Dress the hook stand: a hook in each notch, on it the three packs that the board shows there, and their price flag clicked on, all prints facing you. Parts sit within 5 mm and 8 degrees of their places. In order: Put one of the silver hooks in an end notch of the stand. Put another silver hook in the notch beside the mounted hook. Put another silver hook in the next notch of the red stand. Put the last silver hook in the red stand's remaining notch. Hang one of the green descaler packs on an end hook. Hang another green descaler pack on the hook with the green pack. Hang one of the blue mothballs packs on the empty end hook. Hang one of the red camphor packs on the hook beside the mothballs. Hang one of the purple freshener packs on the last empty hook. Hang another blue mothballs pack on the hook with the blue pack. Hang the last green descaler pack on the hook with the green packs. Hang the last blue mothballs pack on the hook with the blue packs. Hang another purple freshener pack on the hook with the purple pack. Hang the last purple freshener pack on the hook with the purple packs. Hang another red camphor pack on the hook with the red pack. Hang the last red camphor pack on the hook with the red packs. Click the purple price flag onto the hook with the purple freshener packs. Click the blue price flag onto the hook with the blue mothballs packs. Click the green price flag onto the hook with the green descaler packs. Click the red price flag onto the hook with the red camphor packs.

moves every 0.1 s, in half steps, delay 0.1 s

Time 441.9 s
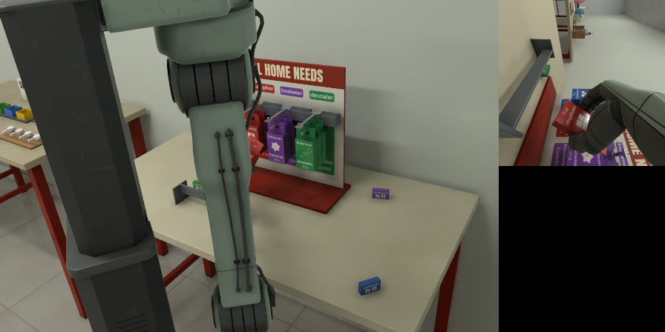C528 R481654546552551569435471570052t520520649i531591650m509592650r486551567e483653404

R491492522512490473500
R491492522511492472500
R491494522511492472500
R490494523511492472500
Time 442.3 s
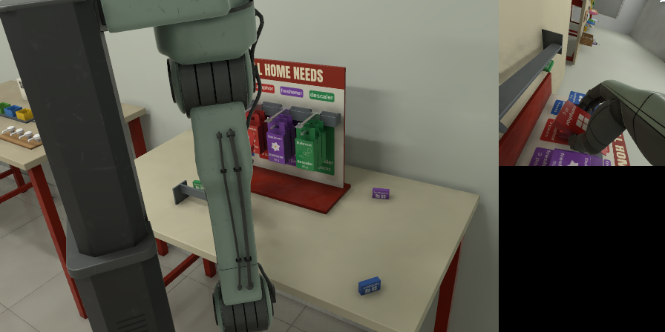C528 R479652552556532576425481563052t520520649i531591650m509592650r486551567e483653406

R490496523511494472500
R491498524510494473500
R496500528508494477500
R503502530507496482500
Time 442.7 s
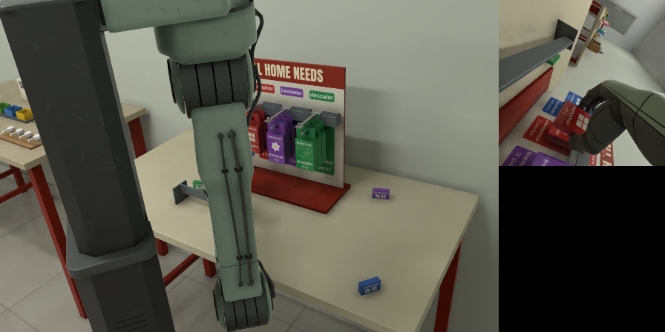C528 R477650558557511581419495558052t520520649i531591650m509592650r486551567e483654411

R508502527504498489500
R510498520m499492498
R507498510
hold
